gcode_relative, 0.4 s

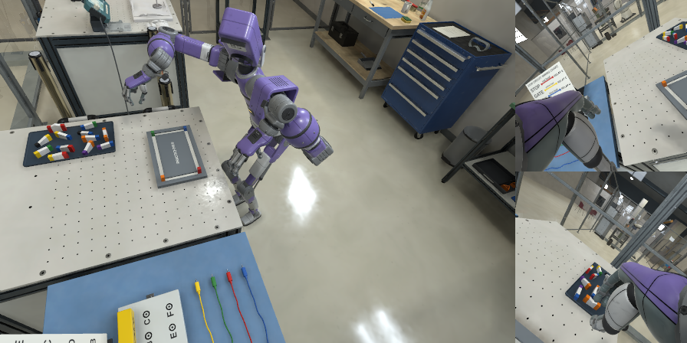R 554 -165 202, 19 -3 -98, 97 -13 19, 21, tips 15 28 124, 24 63 126, 6 65 126, -10 40 66. L 378 442 292, 0 0 -100, -100 0 0, 96, tips 15 12 123, 21 -106 124, 4 -106 125, -13 -107 122. Base. Camera 768 942 978, -44 -49 -75, -82 57 11

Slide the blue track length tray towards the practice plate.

T1 G91 G1 X45.7 Y-58.8 Z-54.7 A-0.6 B-3.6 C-2.6 S15.7
T1 M100 (thumb) 0.1 3.7 -0.4
T1 M100 (index) -0.1 -1.3 -1.1
T1 M100 (middle) 0.0 -1.5 -0.6
T1 M100 (ring) 0.2 -0.1 -1.8
